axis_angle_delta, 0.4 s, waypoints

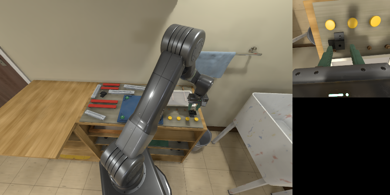R 256 -516 857, 1 0 -100, 41 91 1, 42. Base. Camera -95 -33 1486, 65 -25 -72, -37 -93 0

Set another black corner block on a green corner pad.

position: -0.4 -0.4 -4.2; rotation: -0.18 0.98 -0.03 0.6
base: 0.0 0.0 0.0
